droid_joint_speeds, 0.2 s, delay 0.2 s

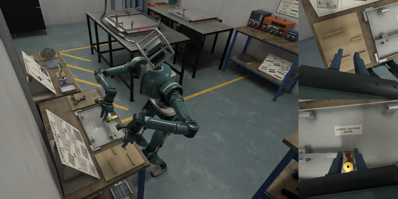R joints 83 20 -84 106 -117 91 77, 469 -7 56, 38 5 -92, 14 -99 0, 30. L joints 88 73 -73 106 -87 82 1, 480 337 138, 32 -21 -92, -53 -85 0, 30. Torso joints 338. Base. Camera 813 1013 1055, -46 -64 -62, -83 55 5

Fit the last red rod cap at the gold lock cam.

[0.03, 0.78, 0.10, 0.38, 0.27, -0.23, -0.80, 0.73, 0.00, 0.01, 0.00, -0.01, 0.01, 0.00, -0.01, 0.73, -0.004, 0.000, 0.000, 0.00]
